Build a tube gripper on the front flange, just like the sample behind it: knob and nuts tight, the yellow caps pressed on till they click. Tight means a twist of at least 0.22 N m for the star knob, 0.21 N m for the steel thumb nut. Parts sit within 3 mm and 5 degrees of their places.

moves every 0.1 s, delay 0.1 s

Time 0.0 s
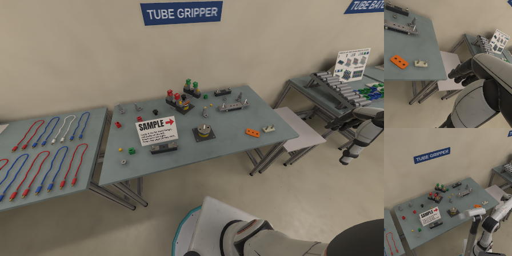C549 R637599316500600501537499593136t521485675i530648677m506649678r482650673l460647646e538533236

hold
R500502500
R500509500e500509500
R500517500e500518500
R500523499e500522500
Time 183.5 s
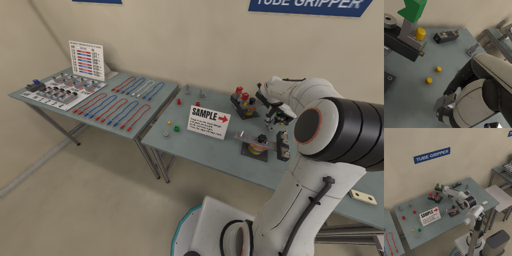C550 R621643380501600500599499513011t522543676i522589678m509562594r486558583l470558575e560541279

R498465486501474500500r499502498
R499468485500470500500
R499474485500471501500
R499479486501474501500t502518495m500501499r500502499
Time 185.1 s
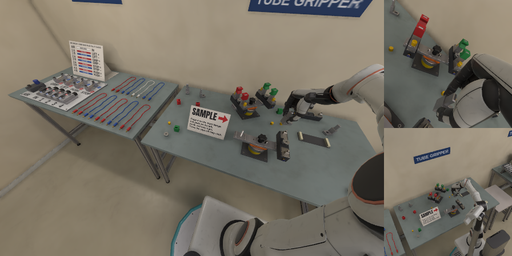C549 R620612362499600501501499600012t522543676i522588678m509564589r486561579l469559572e557533251

R498491484499469502500
R498491482499467502500
R498492482499466502500
R498494482498466502500
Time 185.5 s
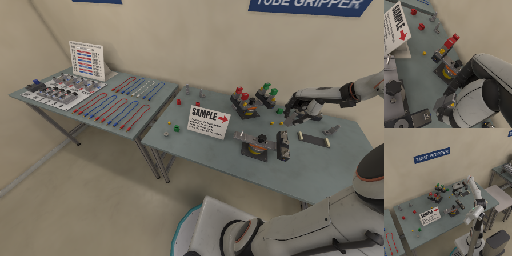C549 R619608355499600502454498589012t522543676i522588678m509564589r486561579l469559572e563534255

R498496483498468503500
R498497485497471503500
R499500487497474502500
R498503490497478502500
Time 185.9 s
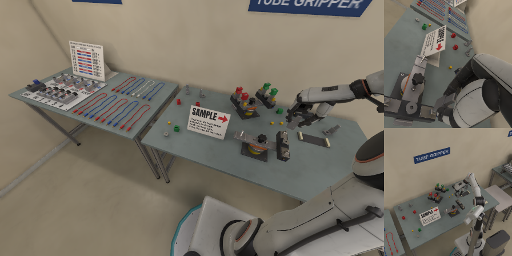C549 R619606348498600501418498558012t522543676i522588678m509564589r486561579l469559572e572538262

R498506493497484502500
R499508495498489501500
R499509497498494501500
R499508499
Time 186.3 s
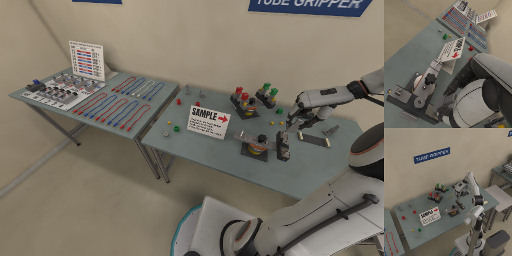C549 R618609345498600499408498539012t522543676i522588678m509564589r486561579l469559572e576540267

R499504499
hold
hold
R500499499
hold
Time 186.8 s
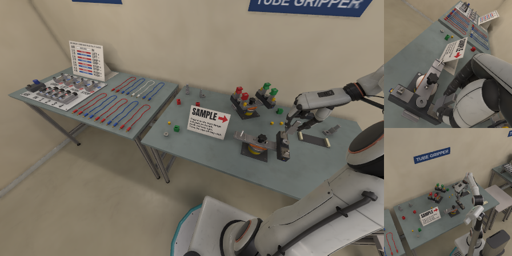C549 R618611345497600498407498538012t522543676i522588678m509564589r486561579l469559572e577541268

R499501499501499499500
R498503499502498498500
R497504499502498498500
R498503499501498499500
R500504499
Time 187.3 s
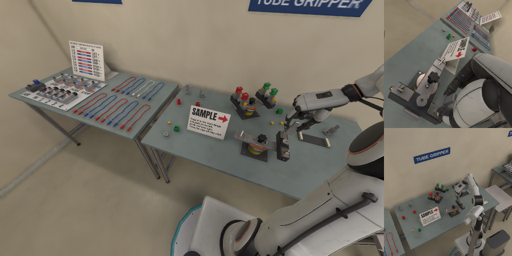C549 R618612345499600500407499536012t522543676i522588678m509564589r486561579l469559572e576540267

R500505499
R499505499
R498504499
R499504499
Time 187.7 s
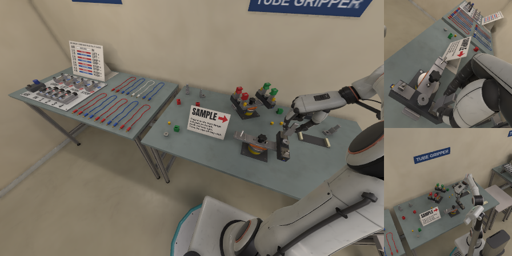C549 R618615345499600500406500535012t522543676i522588678m509564589r486561579l469559572e576541267

R500504498
R500505498
R500505498
R500505499
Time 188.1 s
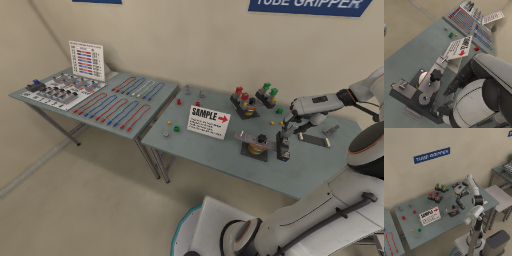C549 R618617345499600500406499535010t522544676i522587678m509564589r486561579l469559572e576541267

R500504499
R499504499
R499504499
R499505500
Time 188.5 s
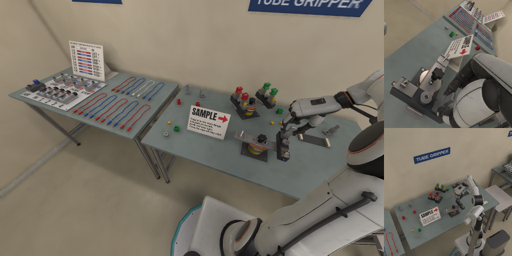C549 R618620345499600500406499535012t522543676i522588678m509564589r486561579l469559572e576541268

R499506499
R499498498
hold
R500500499
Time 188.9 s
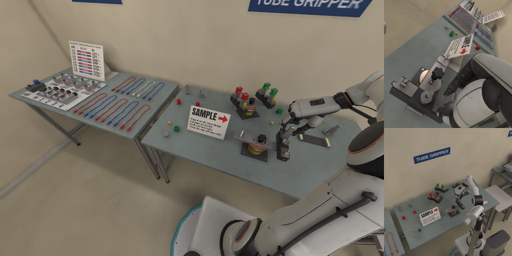C549 R618620345499600500406500535012t522543676i522588678m509564589r486561579l469559572e576541268

hold
hold
R499499499
Rt501511497i502489497
Rt500502500i500498500
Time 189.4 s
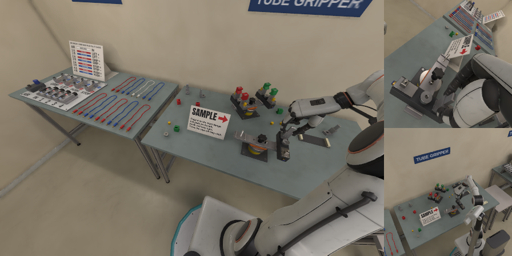C549 R618620345499600500406499535012t522543676i522588678m509564589r486561579l469559572e576541268

R499498499t500499500i500501500
R500498499t500499500i500501500
R500498499t500499500i500502500
R500497499t501498500i500502500
R500495499t500493500i499508500m500498504r500498503l501498503
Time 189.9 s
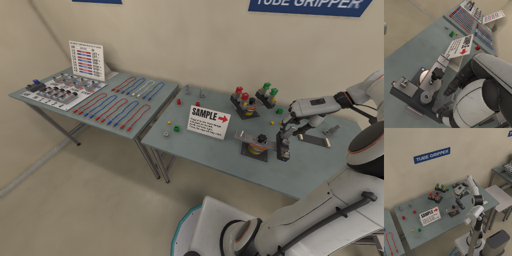C549 R618619345499600500406499535016t521540677i522591678m509564589r486561579l469559572e576541268

R500492498t500492500i500509500m500499506r500499505l500498505
R500486498t500495500m499498511r500497510l501496506
R500478499m499500507l500498507
R501473502500501500500r500501505
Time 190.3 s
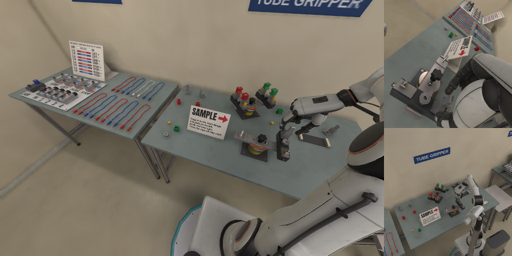C549 R618617345499600500406499535026t521533677i521599678m509563594r486560583l469557576e576540267

R503474507500503500500m500500503r500500503l500501504
R508482513499506500500m500500503r500500503l501500503
R515493521499510500500m500500503r500498503
R522504528500514500500m500500503
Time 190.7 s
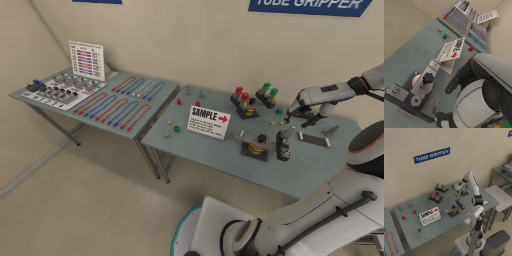C549 R620605348500600500408500539027t522533677i522601678m509562601r486558592l469555583e577541269

R528512535501518500500m500500503
R531519538501519499500
R533526540501520498500
R533530540502521498500m500500501
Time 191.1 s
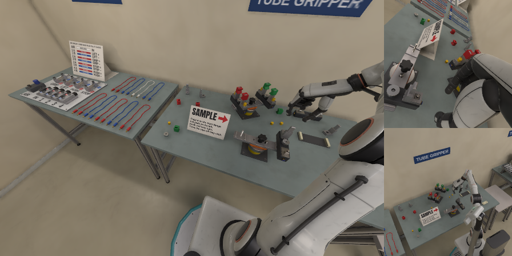C549 R631610363498600498421500561027t522533677i522601678m509562605r486557594l470555584e586549277

R533530539503520498500
R531530537503519498500
R528531537503518498500
R524531535503515498500
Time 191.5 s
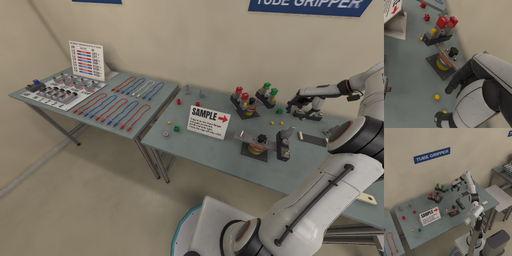C550 R645623380498600497442501582027t522533677i522601678m509561605r486557594l470555584e595560286

R518531528503512498500
R512530520502509498500
R507527511502506498500
R504521504502503498500
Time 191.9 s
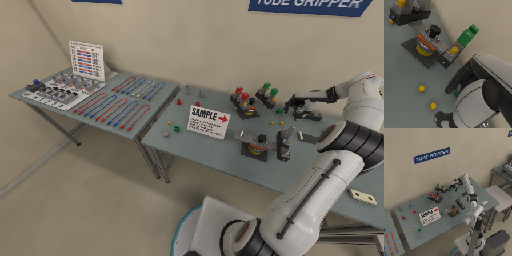C550 R654637392498600498459501591027t522533677i522601678m509561605r486557594l470555584e600570292

R502514501
R500509500
R499504499
hold
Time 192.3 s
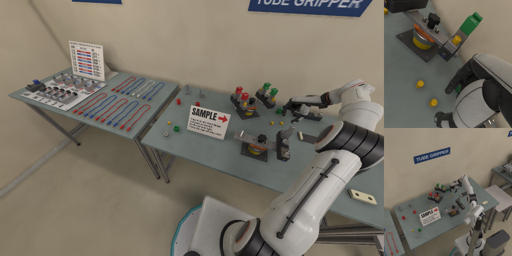C550 R655644393499600499461500592027t522533677i522601678m509561605r486557594l470555584e600571293

hold
hold
hold
R499499500
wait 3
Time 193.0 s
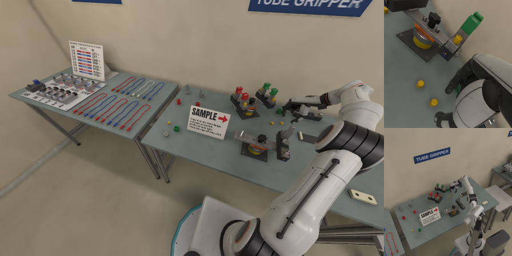C550 R655644393500600500461500592027t522533677i522601678m509561605r486557594l470555584e600570292

R495502501t500501500i500498500
R491507502501500500500t500506499i500494499m500500499r500500499
R490513503t500503500i500497500m500501500r500500501
R493517503t500505499i500495499r500500499
R495518501t500509498i500491498m500500496r500500496l500501497
